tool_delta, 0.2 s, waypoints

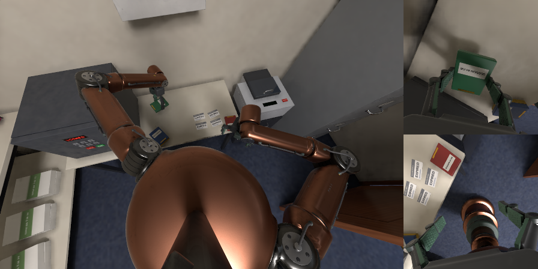R 189 729 256, 0 100 0, 86 0 -52, 138. L -331 886 602, -18 97 -15, 63 0 -77, 89. Camera 952, 0 93 36, 100 0 0

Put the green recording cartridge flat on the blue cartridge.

R500500500 L499500495500500500491
